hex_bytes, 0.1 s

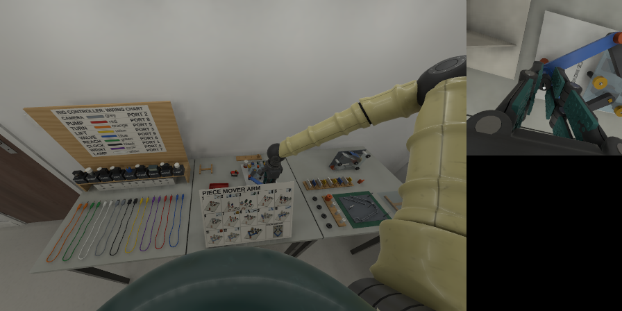R 195 716 501, 0 100 0, -12 0 99, 16. Base. Head -5 45. Camera 837, 0 71 71, 100 0 0

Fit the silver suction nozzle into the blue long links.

7FD800819800800800FFF800800800800800
